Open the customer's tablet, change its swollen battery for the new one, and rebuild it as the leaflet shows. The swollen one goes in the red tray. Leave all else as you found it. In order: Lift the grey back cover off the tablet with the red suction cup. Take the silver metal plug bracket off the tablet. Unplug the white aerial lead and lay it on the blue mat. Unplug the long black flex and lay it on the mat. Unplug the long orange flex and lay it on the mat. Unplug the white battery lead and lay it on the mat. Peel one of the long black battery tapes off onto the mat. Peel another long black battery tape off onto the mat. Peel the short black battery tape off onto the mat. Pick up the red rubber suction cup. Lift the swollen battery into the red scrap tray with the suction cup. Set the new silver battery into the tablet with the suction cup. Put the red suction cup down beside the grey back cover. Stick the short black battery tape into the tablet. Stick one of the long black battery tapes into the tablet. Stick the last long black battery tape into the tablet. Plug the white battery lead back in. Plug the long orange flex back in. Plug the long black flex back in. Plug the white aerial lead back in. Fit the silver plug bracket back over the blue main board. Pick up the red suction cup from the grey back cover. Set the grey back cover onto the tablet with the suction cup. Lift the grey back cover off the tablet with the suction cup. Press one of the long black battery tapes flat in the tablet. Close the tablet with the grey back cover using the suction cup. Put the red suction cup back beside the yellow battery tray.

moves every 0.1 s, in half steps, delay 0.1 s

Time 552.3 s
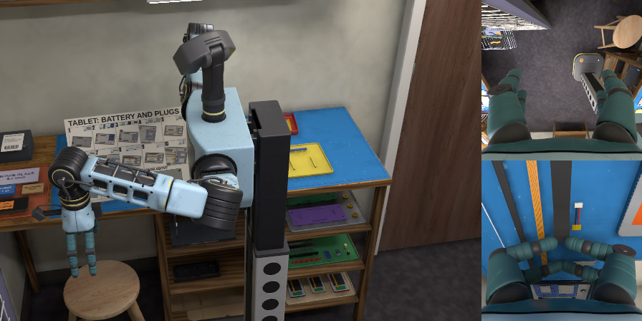C536 R454840757494600501522502402008t519488609i519512609m481505607r481494607e469715726 L421733488499600502484498599112t519566631i519434631m481434631r481566631e492699487

R512486501
R510486503
R512488501
R510488500
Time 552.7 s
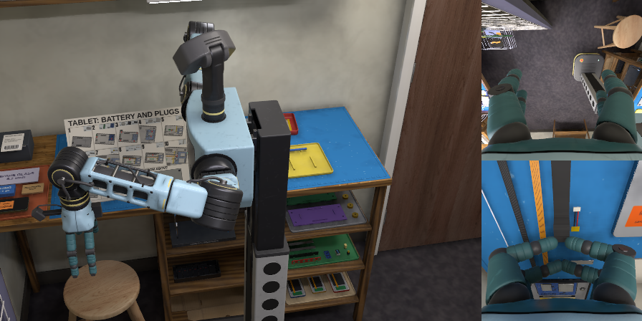C536 R456838757495600500522502402008t519488609i519512609m481505607r481494607e469713726 L421733487499600502484498599112t519566631i519434631m481434631r481566631e492699487

R510488500
R509488502
R509488502
R510488500
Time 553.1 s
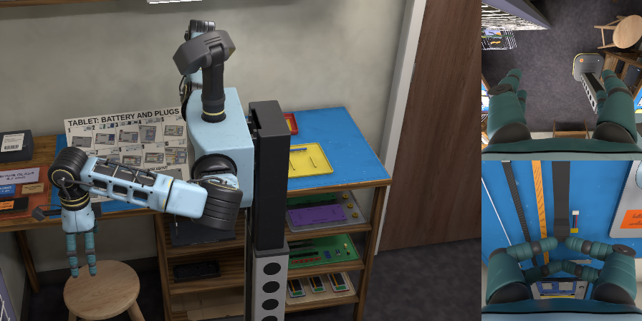C536 R457836757495600500522501402008t519488609i519512609m481505607r481494607e470711725 L421733488499600502484498599112t519566631i519434631m481434631r481566631e492699487

R510488500
R509488502
R509486502
R509486502
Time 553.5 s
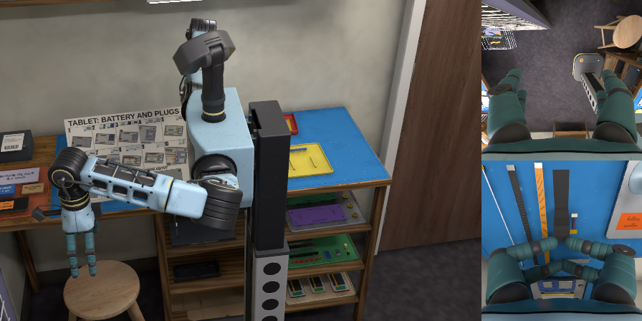C536 R459834757495600500522501403008t519488609i519512609m481505607r481494607e472710725 L421733488499600502484498599112t519566631i519434631m481434631r481566631e492699487

R512486501
R510488500
R510490500
R509490502
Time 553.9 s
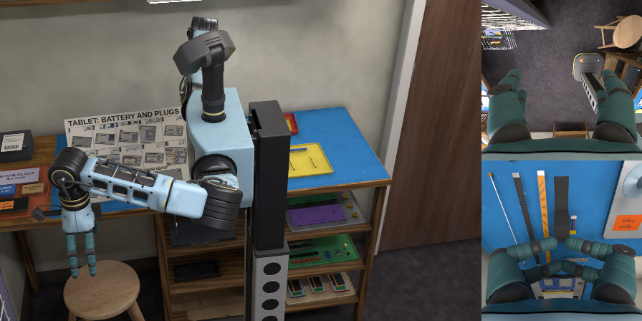C536 R460832758495600500522502402008t519488609i519512609m481505607r481494607e473708724 L421733488499600502484498599112t519566631i519434631m481434631r481566631e492699487

R507492500
R506494499
R503496500
hold
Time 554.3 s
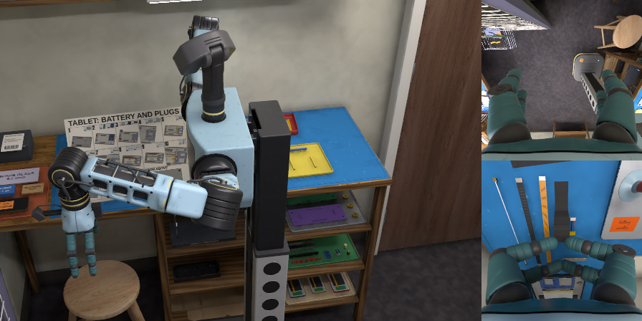C536 R461831758495600500522502403008t519488609i519512609m481505607r481494607e473708724 L421733488499600502484498599112t519566631i519434631m481434631r481566631e492699487

hold
hold
hold
hold
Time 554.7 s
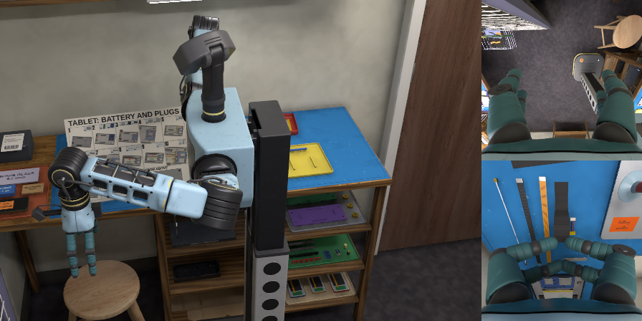C536 R461831758495600500522501403008t519488609i519512609m481505607r481494607e473707724 L421733488499600502484498599112t519566631i519434631m481434631r481566631e492699487

hold
R504494501
R507490500
R512486501
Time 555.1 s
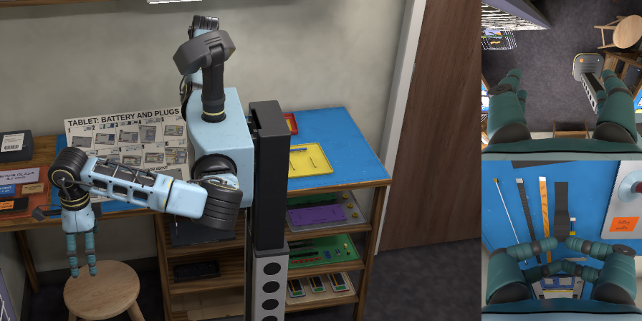C536 R461830758495600500522501402008t519488609i519512609m481505607r481494607e474707723 L421733488499600502484498599112t519566631i519434631m481434631r481566631e492699487

R513484503
R513482503
R513480503
R514480501
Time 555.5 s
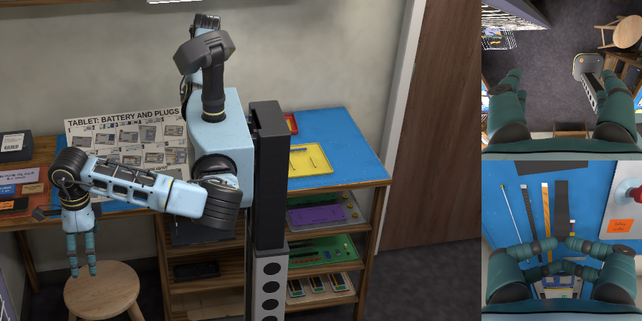C536 R463827758495600501522502402008t519488609i519512609m481505607r481494607e475705722 L421733488499600502484498599112t519566631i519434631m481434631r481566631e492699487

R514480501
R514480501
R515480504
R513480503
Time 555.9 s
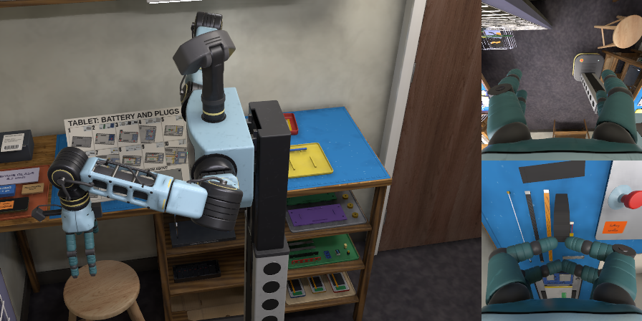C536 R465825759495600500522502402008t519488609i519512609m481505607r481494607e477703721 L421733488499600502484498599112t519566631i519434631m481434631r481566631e492699487

R513480503
R510480500
R506480499
R503478500502500501500
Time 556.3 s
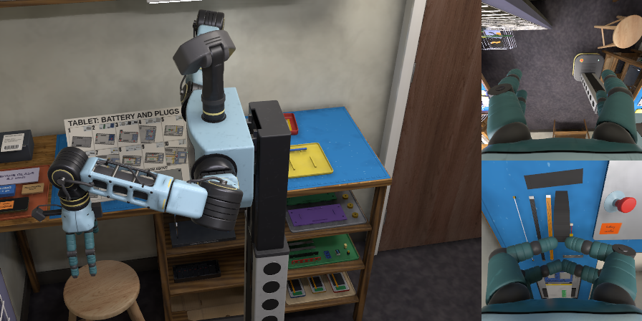C536 R467821759495600500522502402008t519488609i519512609m481505607r481494607e478700719 L421733488499600502484498599112t519566631i519434631m481434631r481566631e492699487

R500478500
R498478499
R500480500
R500482500
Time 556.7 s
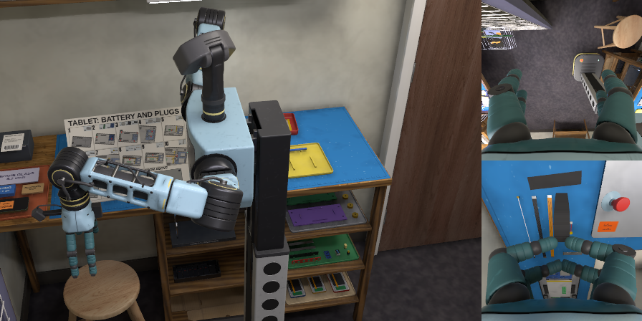C536 R467818759494600501522503403008t519488609i519512609m481505607r481494607e479698717 L421733488499600502484498599112t519566631i519434631m481434631r481566631e492699487

R500486500
R500490500
hold
hold
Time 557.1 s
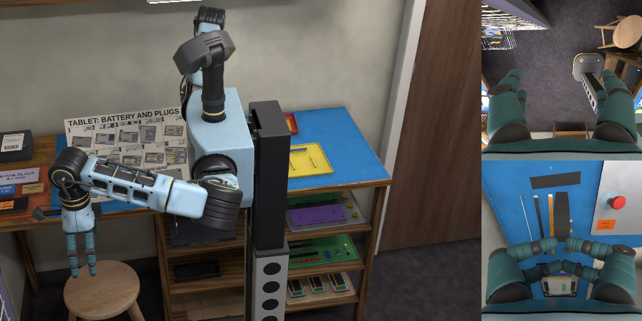C536 R467816759494600501522502402008t519488609i519512609m481505607r481494607e479696717 L421733488499600502484498599112t519566631i519434631m481434631r481566631e492699487

hold
hold
hold
hold
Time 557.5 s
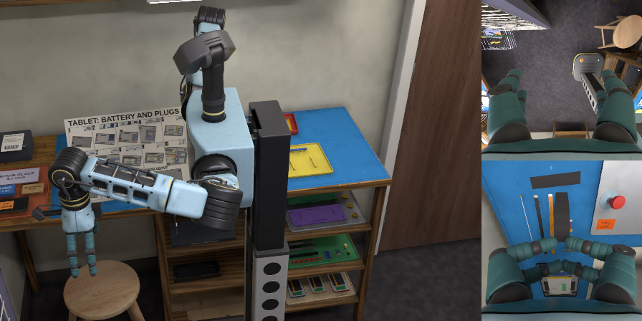C536 R467816759494600501522502402008t519488609i519512609m481505607r481494607e479696717 L421733488499600502484498599112t519566631i519434631m481434631r481566631e492699487

hold
R501500498
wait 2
R490500497
R480500493
R472500491
R466500489
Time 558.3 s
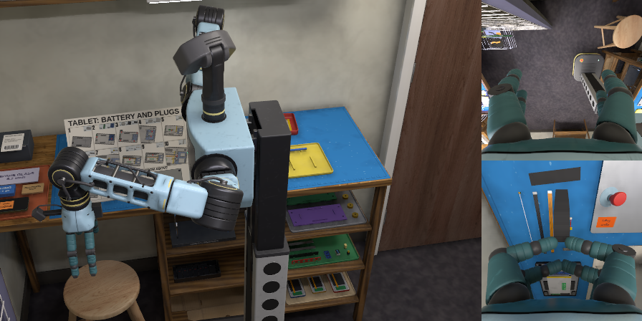C536 R463816758494600501522502402008t519488609i519512609m481505607r481494607e477696717 L421733488499600502484498599112t519566631i519434631m481434631r481566631e492699487

R460500490
R459500488
R459500488
R459500488499500502500
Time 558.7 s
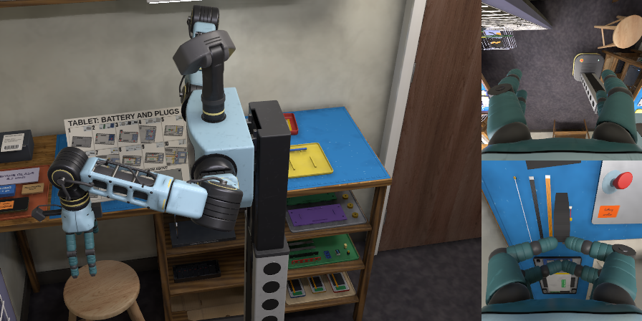C536 R456816756494600501522502403008t519488609i519512609m481505607r481494607e473696717 L421733488499600502484498599112t519566631i519434631m481434631r481566631e492699487

R459500488
R459500488
R458500485
R460502487
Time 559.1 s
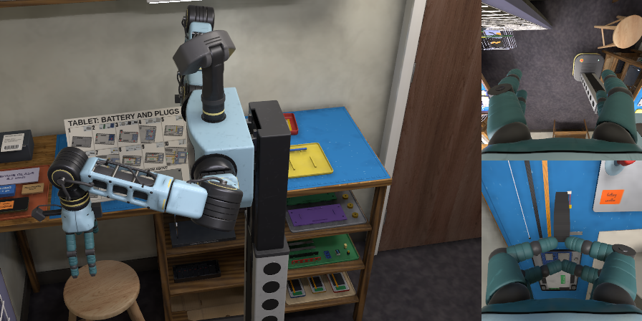C536 R450816755494600501522502403008t519488609i519512609m481505607r481494607e469696717 L421733488499600502484498599112t519566631i519434631m481434631r481566631e492699487

R460502487
R459500488
R459500488
R460500487
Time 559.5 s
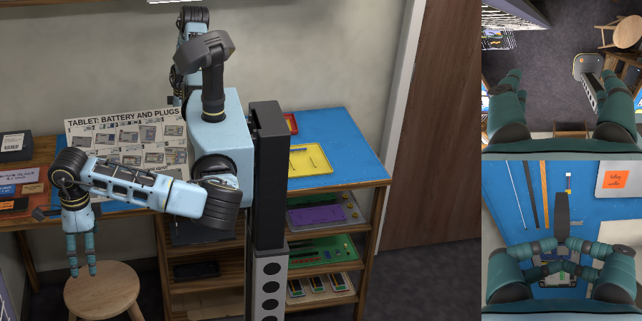C536 R443816753494600501522502402008t519488609i519512609m481505607r481494607e464696716 L421733488499600502484498599112t519566631i519434631m481434631r481566631e492699487

R460500487
R460500487
R461500485
R461502485
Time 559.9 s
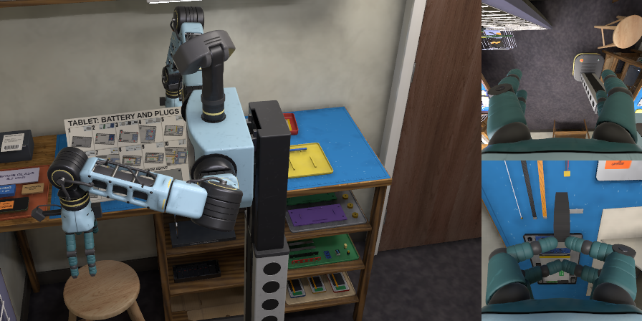C536 R435816750494600501522502402008t519488609i519512609m481505607r481494607e460696716 L421733488499600502484498599112t519566631i519434631m481434631r481566631e492699487

R459502484
R459502484
R459502484
R459502484
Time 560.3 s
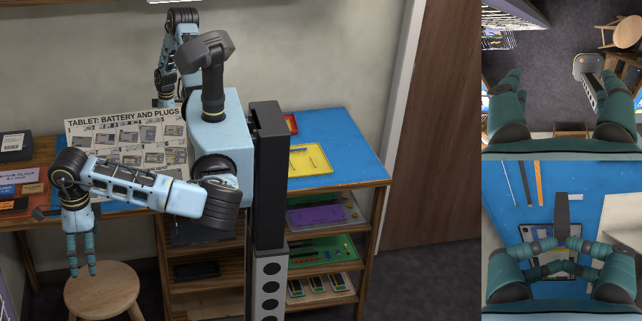C536 R429817748494600501522502402008t519488609i519512609m481505607r481494607e455696715 L421733488499600502484498599112t519566631i519434631m481434631r481566631e492699487

R459502484
R461502485
R461502485
R459502484
